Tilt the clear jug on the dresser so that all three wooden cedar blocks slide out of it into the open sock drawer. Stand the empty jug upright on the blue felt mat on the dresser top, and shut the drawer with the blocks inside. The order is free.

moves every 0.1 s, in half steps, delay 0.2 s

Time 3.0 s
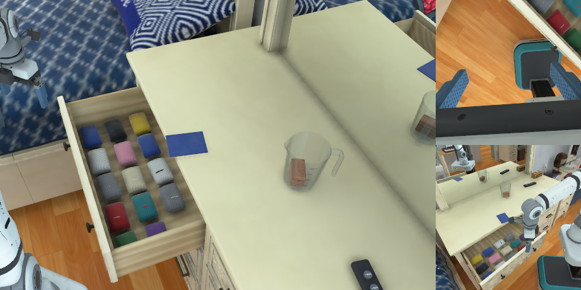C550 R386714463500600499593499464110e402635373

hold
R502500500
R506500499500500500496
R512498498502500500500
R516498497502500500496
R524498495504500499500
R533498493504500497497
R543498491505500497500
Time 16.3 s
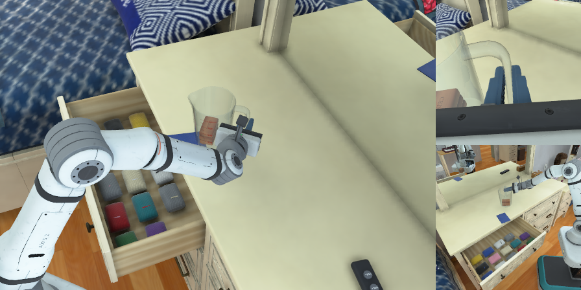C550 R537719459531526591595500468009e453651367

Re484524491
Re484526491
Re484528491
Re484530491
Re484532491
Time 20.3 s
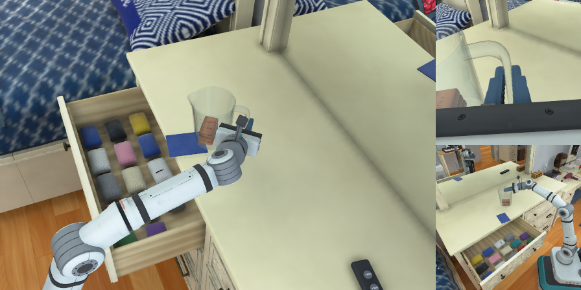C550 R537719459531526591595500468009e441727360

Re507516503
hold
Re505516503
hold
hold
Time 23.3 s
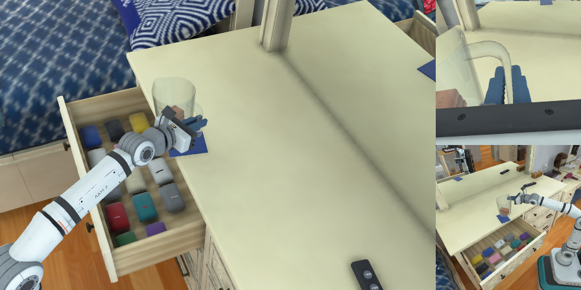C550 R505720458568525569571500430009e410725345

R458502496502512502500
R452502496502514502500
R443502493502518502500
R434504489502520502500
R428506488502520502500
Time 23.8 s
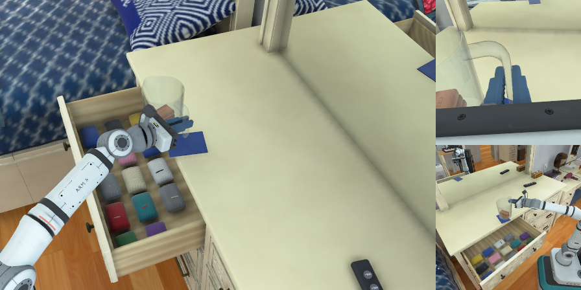C550 R496721457575525561563500422009e407724341

R425508485500518500500
R427508480500518498500
R430512480495518497500
R435516481491516496500
R443522483487514495500
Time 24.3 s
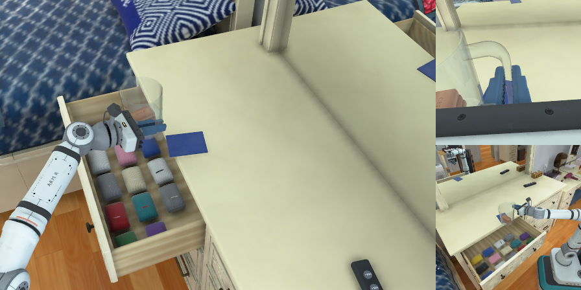C550 R478723454585524547548499412009e406725336

R452522485484514493500
R461522490480512492500
R470520492478508490500
R478520492478504490500
R485518495480504490500
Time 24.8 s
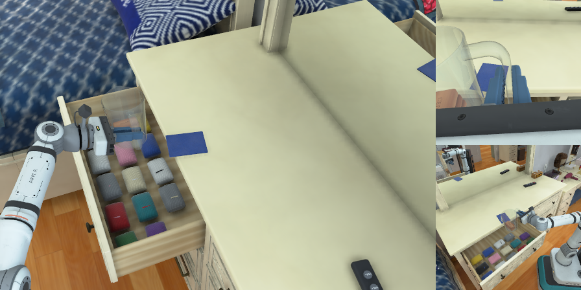C550 R464727449592523532536485408009e408725337

R489516498482504491500
R492514502482502493500
R496512501485500495500
R496510503489500494500
R498508502491502494500
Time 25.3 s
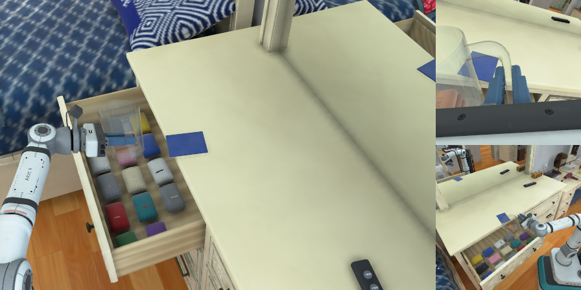C550 R460732448595520525531465412009e408725339

R498506502493502495500
R500504500496500499500
R500502500498500498500
hold
R500500500500500500500
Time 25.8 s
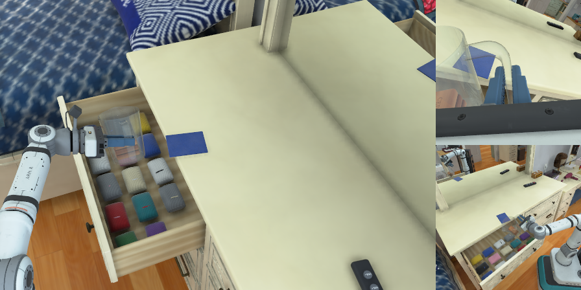C550 R459734449596519523529456415009e408724341

hold
hold
R500498500500500500500
R498500500498500498500
R498504502495500497500
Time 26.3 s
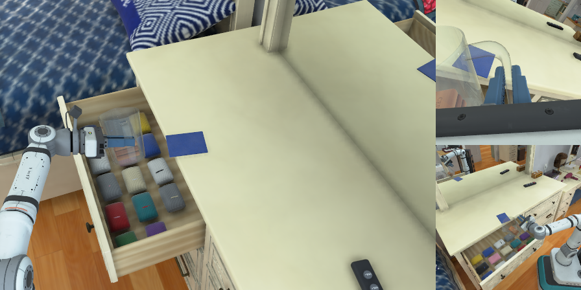C550 R459735449596519523529455415009e408724341

R499506504491500496500
R501508504487500495500
R499510506484500493500
R500514508482500491500
R498516509480500492500
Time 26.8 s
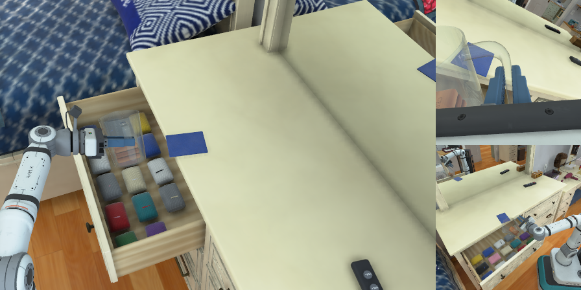C550 R459736449596517522527449419009e408724343

R496516511480500490500
R496516511480500490500
R495518513480500490500
R495516513480500492500
R493516516480500492500
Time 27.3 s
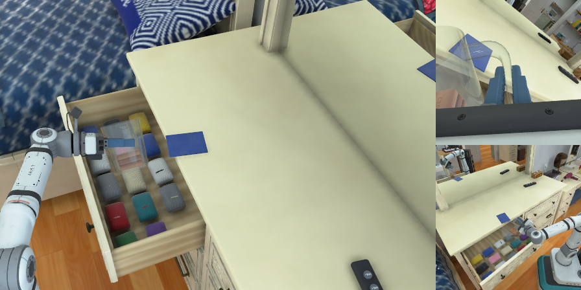C550 R459740452597513519522432430009e407725347

R495514515480500492500
R493514516482500491500
R493514516482500491500
R493514518482500491500
R495514517482500491500
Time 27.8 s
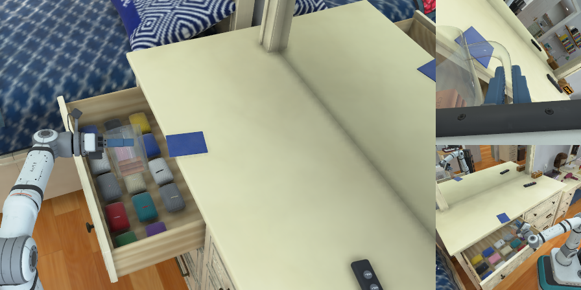C550 R457744455598508517517419443009e407725353

R493512516482500493500
R491514516482500493500
R491510516484500493500
R493512518484500491500
R493510516484500493500
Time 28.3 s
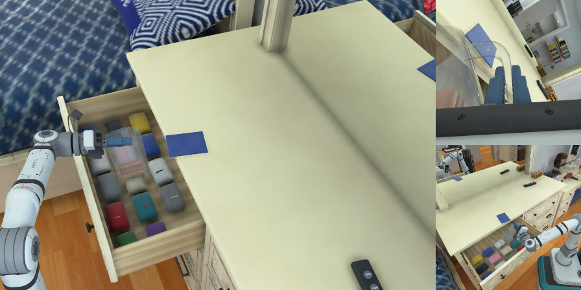C550 R455748460599504515511410457009e406726359

R493508516484498493500
R493508516486498493500
R495508513486500493500
R495506513487500495500
R495502513487500495500
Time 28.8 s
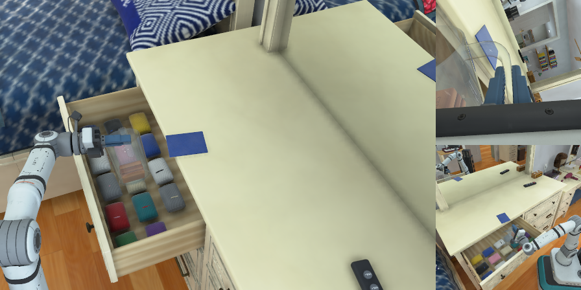C550 R454751464599500516505405470009e405727364

R495500513489500494500
R494500511489500494500
R496500511489500494500
R496498511489500494500
R497500513489500496500
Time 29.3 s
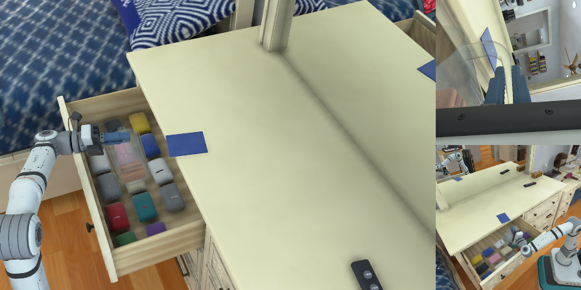C550 R452752467599497516500402481009e405728368

R494498511491500496500
R494500511491500496500
R494500511491500494500
R496500511489500496500
R496500511489500496500
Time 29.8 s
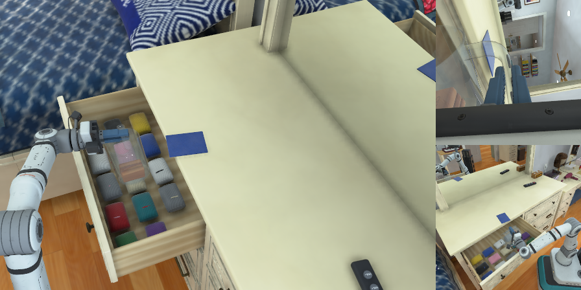C550 R451752470599494516496401490009e404729372

R496498511491500496500
R496498511491500494500
R496498511491500494500
R494498511489500496500
R495498513489500496500
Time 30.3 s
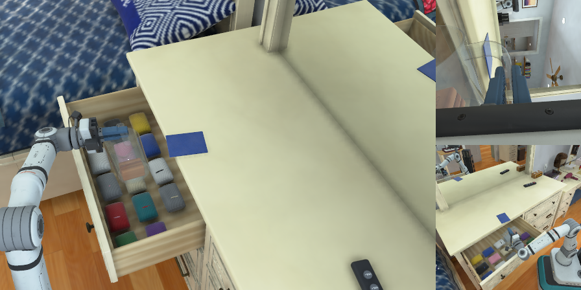C550 R450752473598492516492400499009e404730375

R494498511489500496500
R495500513491500494500
R495498513491500494500
R495498513491500496500
R494498511491500496500
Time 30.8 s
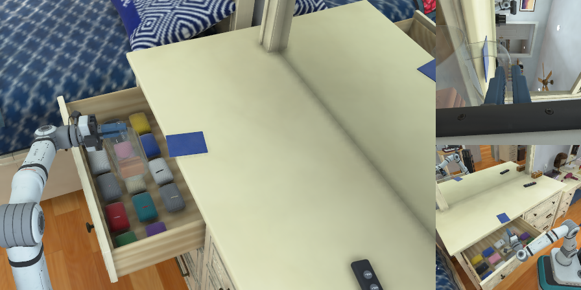C550 R449752476598490517488401508009e403731378

R495500513489500496500
R495500513489500494500
R495500513489498494500
R494500511489498496500
R494498511491500496500
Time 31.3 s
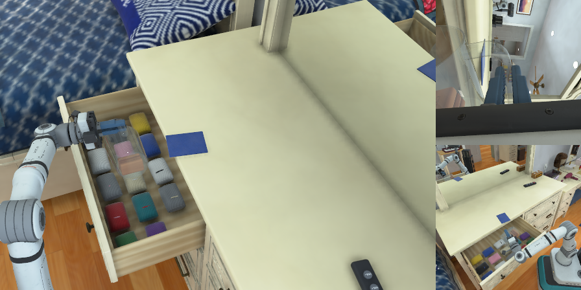C550 R447753480598488518485403517009e402733381

R494498511491500496500
R495500513489500494500
R495500513489500494500
R493502514491500496500
R495502513491500496500
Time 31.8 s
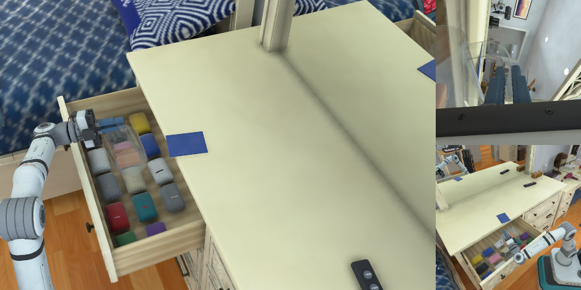C550 R446753483597486520481405525009e402734383

R495502513491500496500
R497502513489500496500
R494502511489500496500
R494502511491500496500
R494502511493500495500
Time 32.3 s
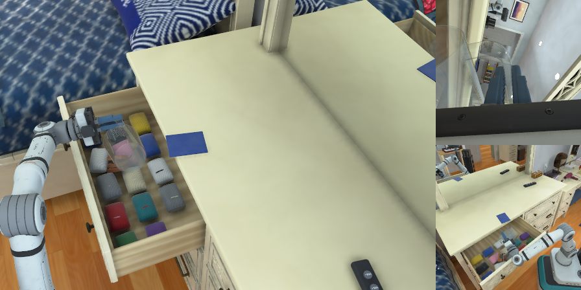C550 R444753487596484521477408533009e401735386

R496500509493500495500
R497500507493500495500
R497502505493500497500
R499502504
R498500502
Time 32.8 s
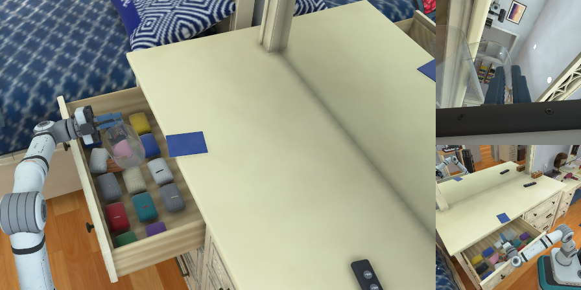C550 R443754489596482522474412540009e400736389

hold
hold
hold
hold
R501496496
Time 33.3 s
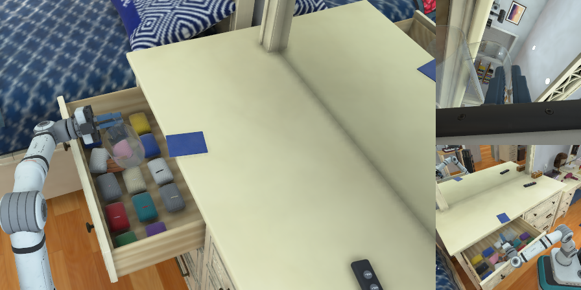C550 R443754490596482522474412541009e400737389

R502492491504500501500
R505488485509500504500
R508484480513500505500
R513478473520500508500
R515474464524500509500
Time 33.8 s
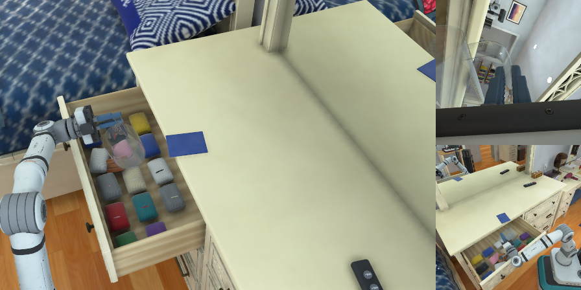C550 R443753488596483522475411538009e400736387

R518470458527500513500
R519468455529500514500
R521468453531500514500
R521472453533500514500
R519472451533500514500
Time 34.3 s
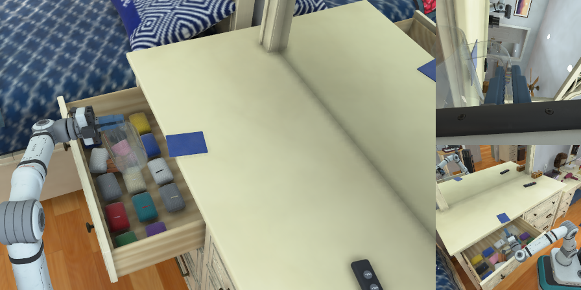C550 R447747479597488519484403517009e403732379

R519472453531502514500
R519474453531502514500
R521476455531500514500
R521476455533500514500
R520476457534500516500
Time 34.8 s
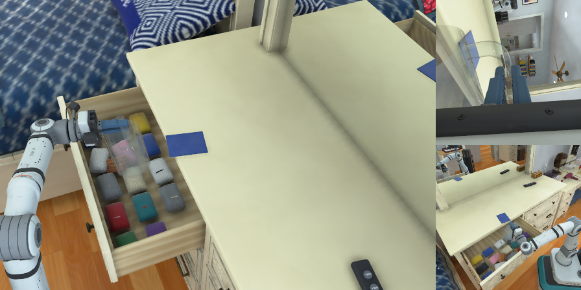C550 R452740467599495516497401488009e405728367

R516478460534500516500
R516478458531500514500
R516478460531500514500
R515476462533500514500
R513474465533500514500
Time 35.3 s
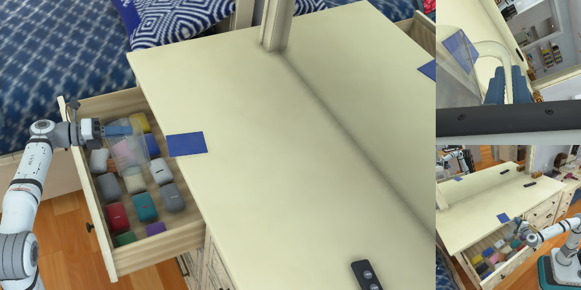C550 R457734457599503516510409459009e407725354

R514474467533500514500
R514474469534500516500
R515476472534500516500
R516478476531500514500
R516482478531500514500
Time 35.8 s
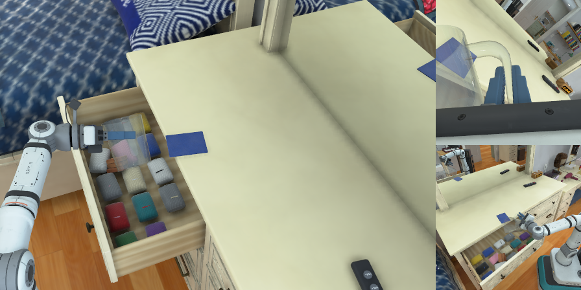C550 R461728448598511518520427435009e408725344

R515484483533500514500
R515488485533500514500
R518490490533498514500
R521494492534498516500
R526498497534500516500
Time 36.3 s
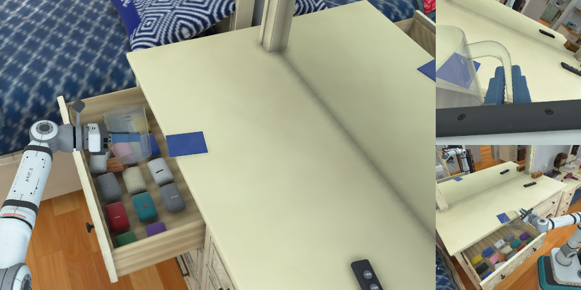C550 R465724443596517522528452417009e408725337

R531502500531500514500
R540506506531498514500
R547510509531498514500
R554514513529498512500
R555514517525498511500
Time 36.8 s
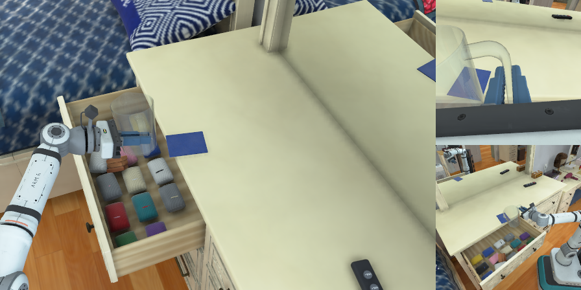C550 R472724443593522529533481408009e407725333

R557512519518498509500
R557508519513498505500
R559506519509498504500
R557502519
R559504519502500502500
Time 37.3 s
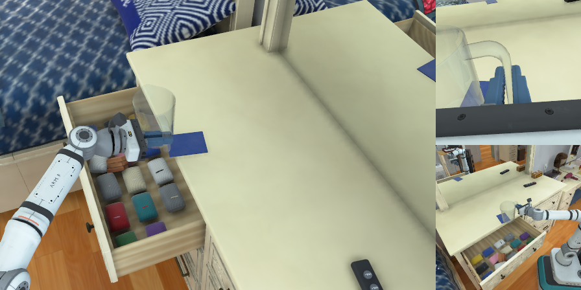C550 R487727447590524535536503407009e406725337

R557506517
R554508513502498500500
R550512514
R541518512
R533524512
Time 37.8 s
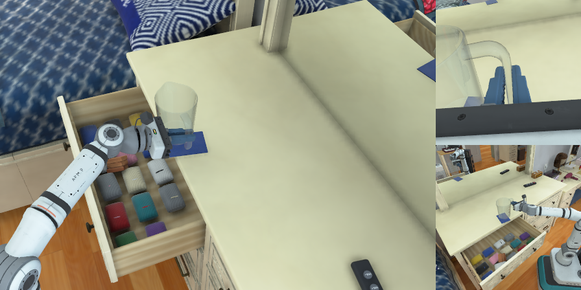C550 R501728452590525536536505407009e410725346

R520526508
R513528505
R505524503
R502516500
R500510498
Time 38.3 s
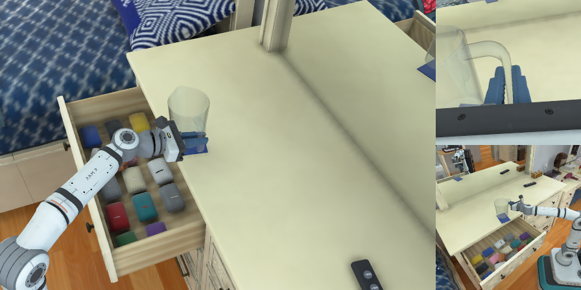C550 R509735454590525537537505407009e412725350

R500506500
hold
hold
hold
hold
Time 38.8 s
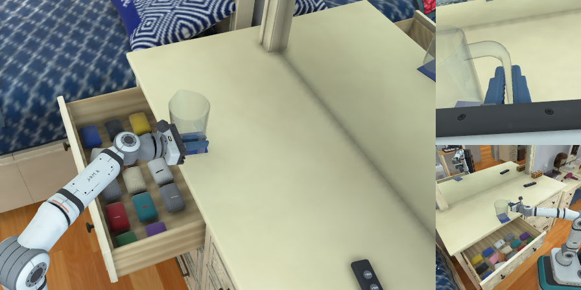C550 R510738455590525537537505407009e412725350

hold
R500500498
R500502498
R498504498
R498506498
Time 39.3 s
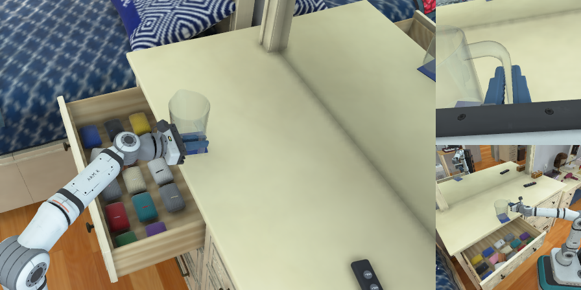C550 R509738455590525537537505407009e412725350

R498510498
R498512498
R498512498
R500510498
R500510498
